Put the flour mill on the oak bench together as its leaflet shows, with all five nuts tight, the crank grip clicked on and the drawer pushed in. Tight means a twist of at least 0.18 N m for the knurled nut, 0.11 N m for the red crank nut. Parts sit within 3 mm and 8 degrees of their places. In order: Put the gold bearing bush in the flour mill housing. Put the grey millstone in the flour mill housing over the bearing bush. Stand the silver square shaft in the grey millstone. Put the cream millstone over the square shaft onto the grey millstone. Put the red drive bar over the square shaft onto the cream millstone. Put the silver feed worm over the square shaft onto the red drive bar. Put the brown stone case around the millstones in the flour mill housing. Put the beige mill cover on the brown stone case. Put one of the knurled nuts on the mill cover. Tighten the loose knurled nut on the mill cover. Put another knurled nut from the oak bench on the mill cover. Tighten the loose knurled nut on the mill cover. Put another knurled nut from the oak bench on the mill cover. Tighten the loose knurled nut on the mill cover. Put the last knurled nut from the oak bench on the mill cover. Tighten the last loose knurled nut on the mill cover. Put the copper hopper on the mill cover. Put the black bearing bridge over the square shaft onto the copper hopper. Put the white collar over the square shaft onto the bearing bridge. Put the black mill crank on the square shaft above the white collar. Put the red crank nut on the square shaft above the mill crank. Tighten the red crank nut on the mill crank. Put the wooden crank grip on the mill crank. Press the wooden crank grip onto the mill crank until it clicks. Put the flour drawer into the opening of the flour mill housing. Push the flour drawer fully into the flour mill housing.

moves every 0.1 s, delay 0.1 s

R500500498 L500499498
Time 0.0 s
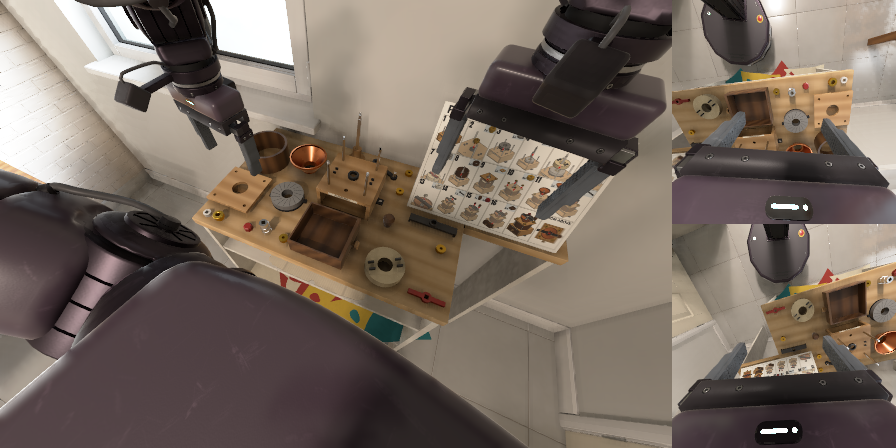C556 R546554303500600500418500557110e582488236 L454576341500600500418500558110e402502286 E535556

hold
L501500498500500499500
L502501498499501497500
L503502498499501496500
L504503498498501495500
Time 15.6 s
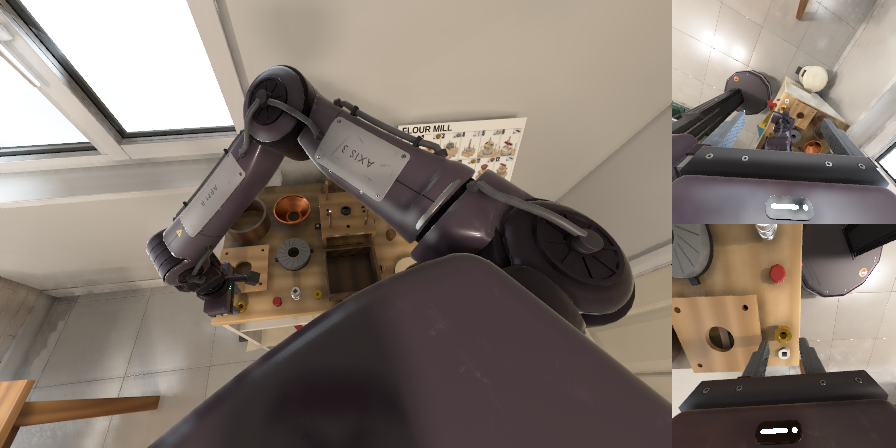C556 R436663300500600500517500402043e488545325 L398552276501600500452500587110e417485202 E461556

hold
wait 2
R501504500
R500511500e499515500
R500517500e500522500
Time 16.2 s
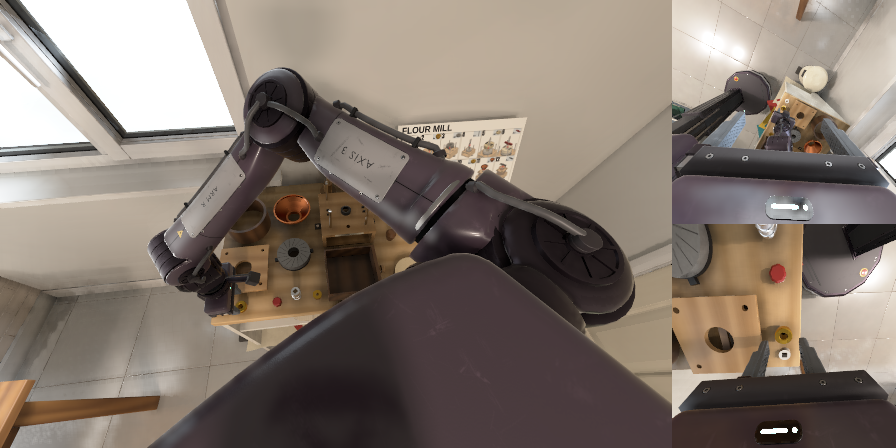C556 R436665300500600500517500402043e488546325 L398551276501600500452500587110e417485202 E461556

R500521501e500522498
R501520500e501521498
R502516500e503521500
R502510500e502515500
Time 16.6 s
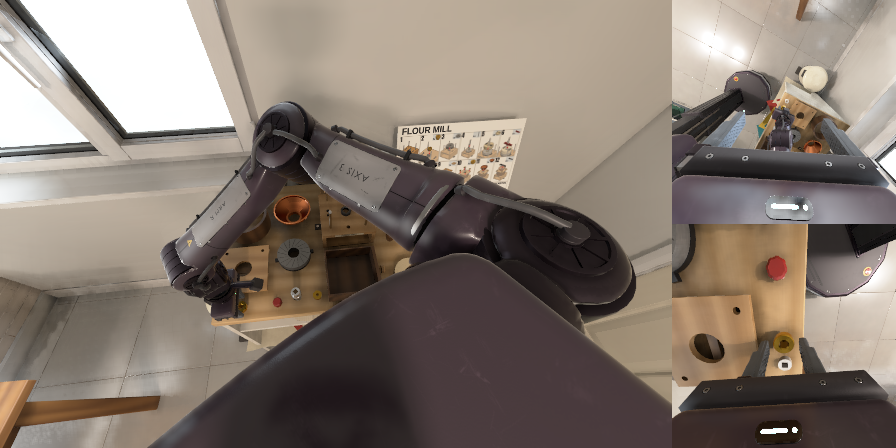C556 R435674300500600500517500402043e488556324 L398552276500600500452500587110e417485202 E461556

R501505500e501507499
R501502500e499502498
Re500501499
hold
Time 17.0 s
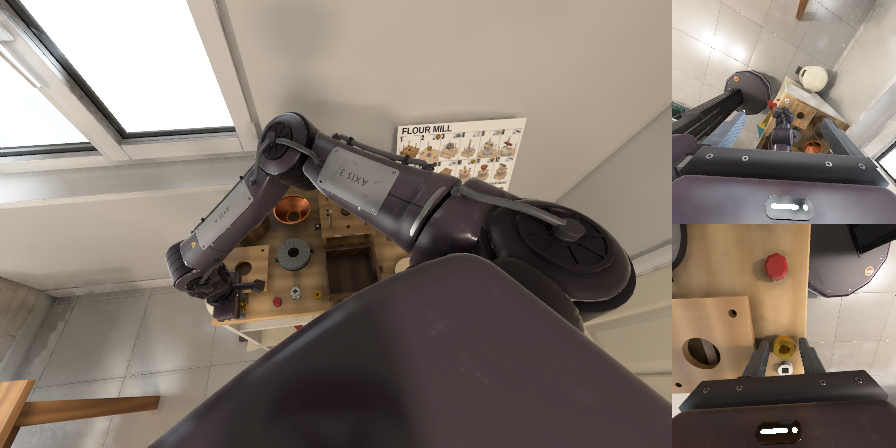C556 R435676301500600500517500402043e488560324 L398552276500600500452500587110e417485202 E461556

R501499500500500500476
hold
hold
hold
hold
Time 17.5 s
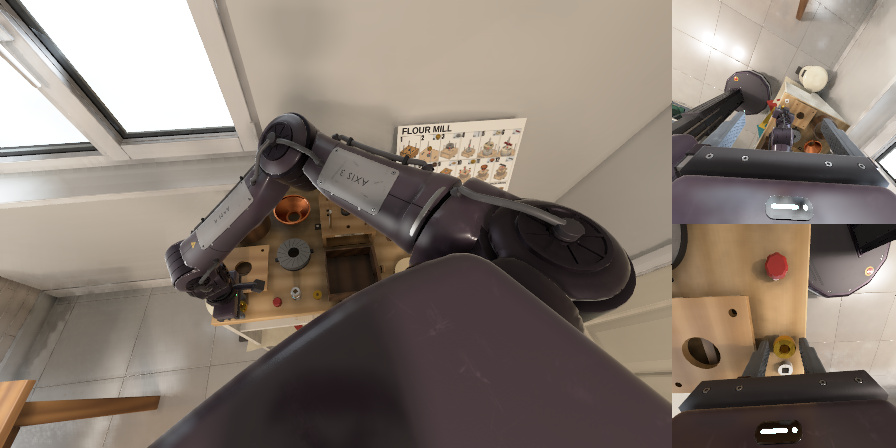C556 R435676301500600500517500402039e488560324 L398552276501600500452500587110e417485202 E461556

hold
hold
hold
R502493500
R504485502
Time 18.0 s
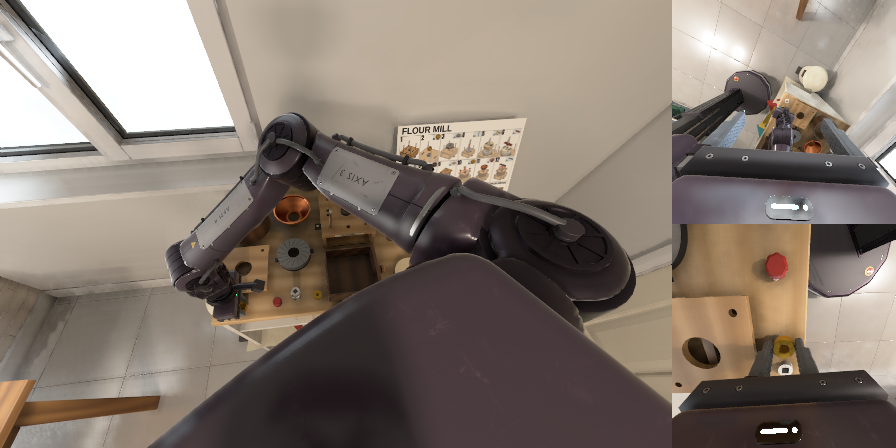C556 R435676301500600500518500402031e489560324 L398552276501600500452500587110e417485202 E461556

R513478511e511483514
R523474521499501500500e521475522
R530473527
R534474531500501500500
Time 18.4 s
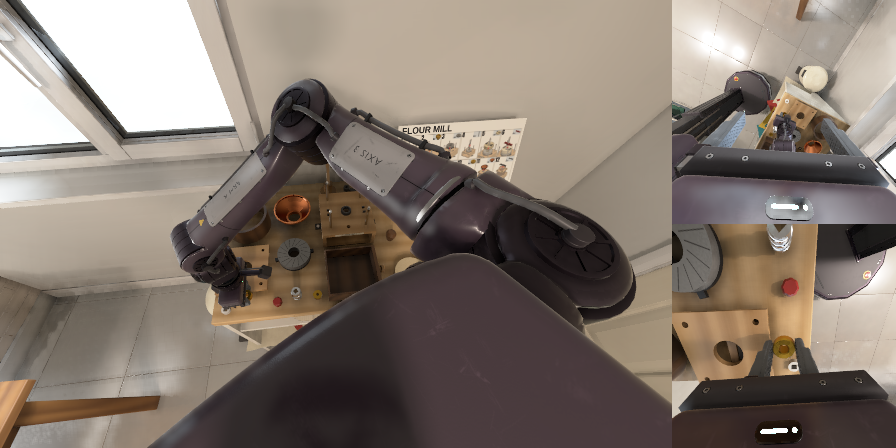C556 R442666307500600500517500401031e494552331 L398552276501600500452500587110e417485202 E461556

R536476532
R535477533e537478519
R535477533e539477516
R535477532500501500500
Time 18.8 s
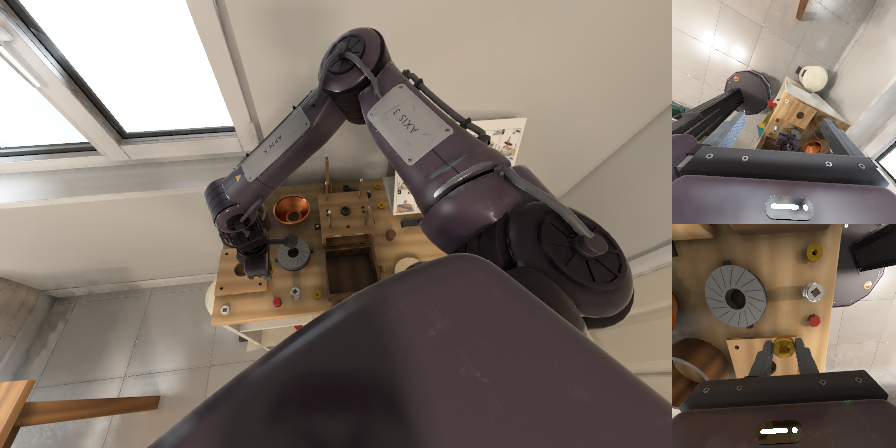C556 R459654324500600500516500401031e515539343 L398552276501600500452500587110e417485201 E461556

R535477532e546491513
R536477533e548493510
R536477533500501499500e546495506
R535477532e545498503
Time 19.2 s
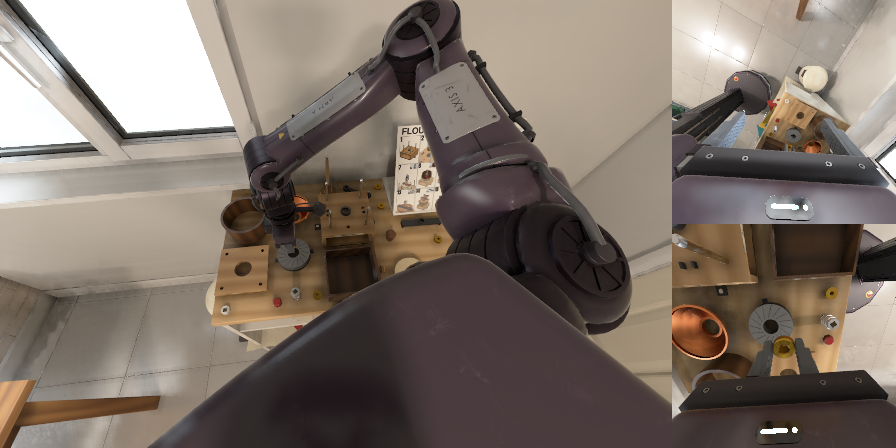C556 R472645337499600500515500401031e532536347 L398552276501600500452500587110e416485201 E461556

R534477532500501500500e542495499
R535477532
R535477532
R534478533501501499500
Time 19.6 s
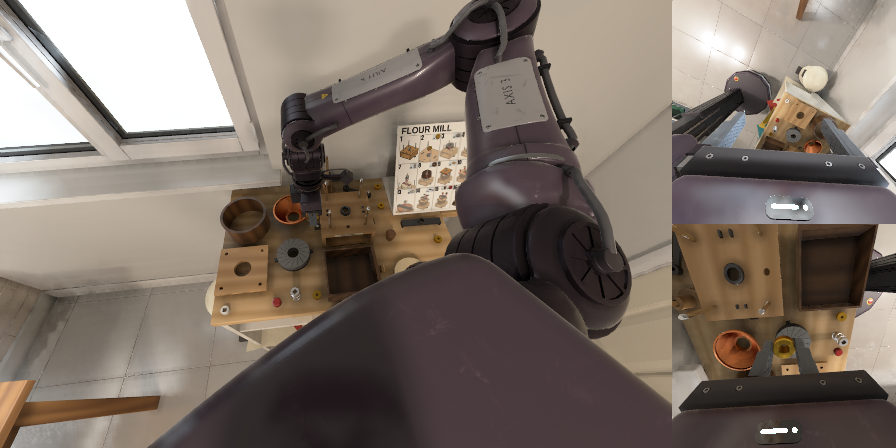C556 R488635352499600499514500401031e552533347 L398552276500600500452500587110e416485201 E461556

R535481533
R536487533500501500500e525498492
R533503531e520507495
R528520527e511518500
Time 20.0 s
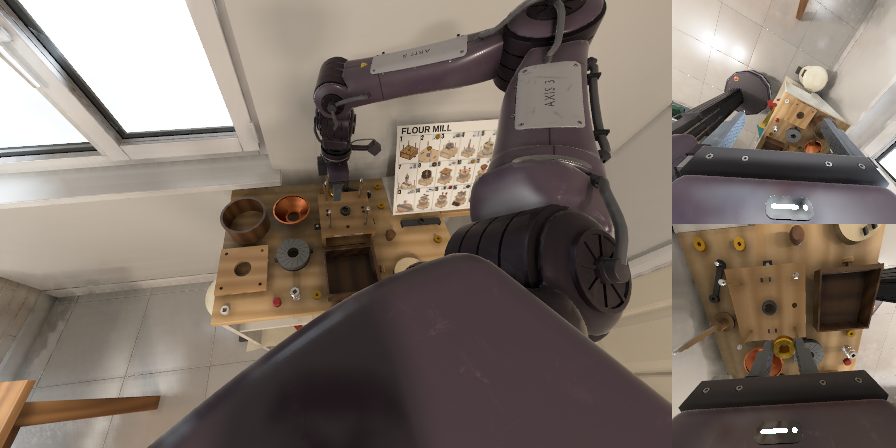C556 R505630369499600499513499401031e569534343 L398552276500600500452500587110e416485202 E461556

R519535517501501499500e501525504
R508541507e497525505
R503538501e493521505
R500529499
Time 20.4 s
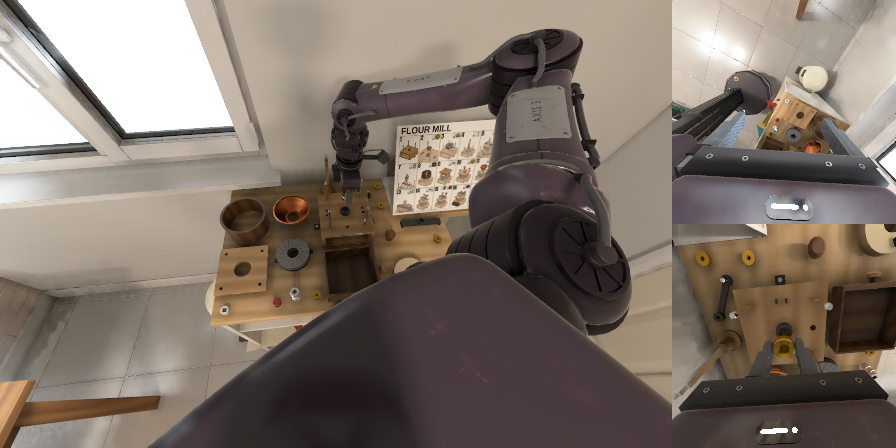C556 R510645374500600499512499401031e570542343 L398552276500600500452500587110e416485201 E461556

R499519497
R500511497
R500504498
hold
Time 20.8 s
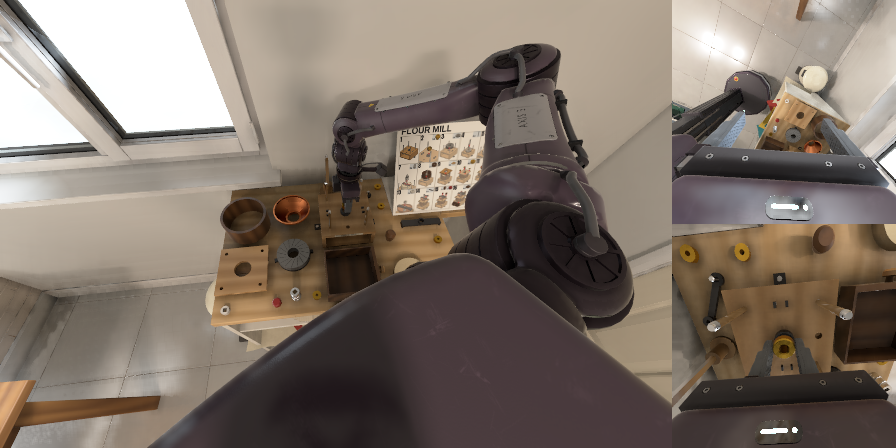C556 R510653374500600500512500401031e568546345 L398552276500600500452500587110e416485201 E461556

hold
hold
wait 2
R499498497
hold
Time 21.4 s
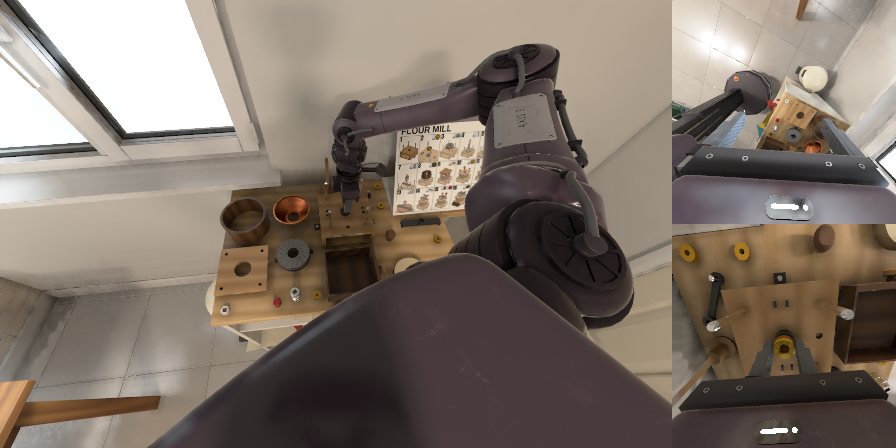C556 R510653374500600500512500401031e568546345 L398552276500600500452500587110e416485201 E461556

hold
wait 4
R499502499
R499505499
R500506498
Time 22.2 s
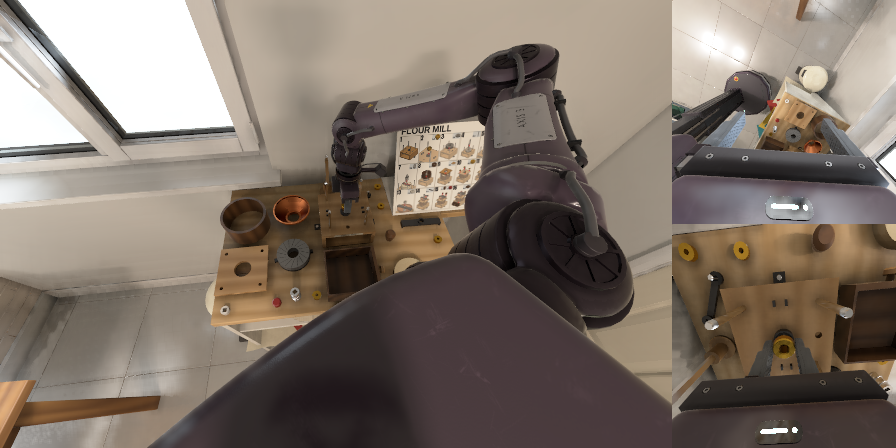C556 R509654373500600500512500401031e567547345 L398552276500600500452500587110e416485201 E461556

R500507498
R500506499
R500504499
R500502498
